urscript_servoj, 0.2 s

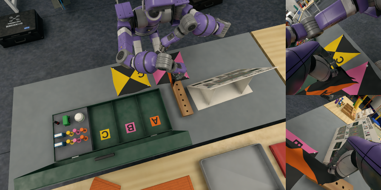R joints 126 15 -51 69 97 -96 -34, 565 13 203, 0 0 -100, -2 100 0, 0, tips 15 39 124, 21 50 126, 2 47 124, -13 47 122. L joints 132 39 -60 121 112 -79 0, 373 9 203, 0 0 -100, -2 100 0, 0, tips 17 -46 121, 23 -60 125, 5 -58 125, -12 -53 122. Torso joints 258. Base. Camera 969 -279 1022, -37 8 -93, 25 97 -2
servoj([2.1908, 0.2656, -0.8925, 1.2107, 1.6999, -1.6714, -0.5895]) # right
rq_move(255) # right
set_thumb([0.015, 0.039, 0.124]) # right
set_index([0.021, 0.050, 0.126]) # right
set_middle([0.002, 0.047, 0.124]) # right
set_ring([-0.013, 0.047, 0.122]) # right
servoj([2.2978, 0.6725, -1.0447, 2.1129, 1.9594, -1.3747, -0.0068]) # left
rq_move(255) # left
set_thumb([0.017, -0.046, 0.121]) # left
set_index([0.023, -0.060, 0.125]) # left
set_middle([0.005, -0.058, 0.125]) # left
set_ring([-0.012, -0.053, 0.122]) # left
set_torso([0.258])
set_base([0.000, 0.000, 0.0000])

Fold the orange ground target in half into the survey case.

servoj([2.1898, 0.2664, -0.8918, 1.2066, 1.7007, -1.6717, -0.5936]) # right
set_thumb([0.019, 0.072, 0.107]) # right
set_index([0.018, 0.027, 0.113]) # right
set_middle([0.005, 0.038, 0.119]) # right
set_ring([-0.013, 0.046, 0.122]) # right
servoj([2.2980, 0.6685, -1.0472, 2.1084, 1.9581, -1.3756, -0.0075]) # left
set_thumb([0.019, -0.070, 0.108]) # left
set_index([0.020, -0.040, 0.117]) # left
set_middle([0.005, -0.048, 0.121]) # left
set_base([0.024, -0.026, 0.0001])
